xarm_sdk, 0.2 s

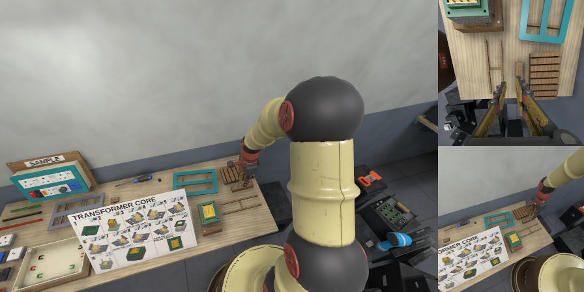R 474 -52 891, 0 1 -100, 100 4 0, 22. Base. Camera 53 173 1681, 64 -15 -75, -22 -97 0
arm.set_servo_cartesian([473.9, -51.6, 890.8, -180.0, -0.5, 92.2])
arm.set_gripper_position(142)
base.move(0.0, 0.0, 0.0)

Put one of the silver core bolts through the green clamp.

arm.set_servo_cartesian([487.4, -81.9, 883.3, -180.1, 0.0, 92.2])
base.move(0.1, -0.1, 0.0)
